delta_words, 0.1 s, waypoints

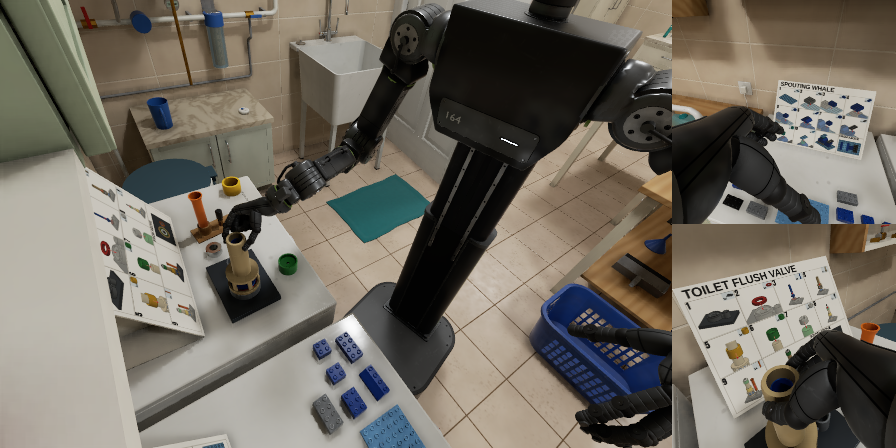R -168 539 451, -27 68 -68, -93 0 37, 21, tips 13 17 104, 12 64 105, 6 38 52, -9 36 47, -18 35 43. L 289 324 122, -59 77 25, 38 -1 92, 81, tips 13 10 103, 18 -89 104, 3 -90 105, -11 -90 102, -24 -88 86. Base. Camera 1581, 6 71 70, 100 -9 0

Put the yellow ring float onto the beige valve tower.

R right 2 away 1 tipaway 0 close 14t501506499i501492499r501499501l500500500 L right 2 tipaway 0 B500500500
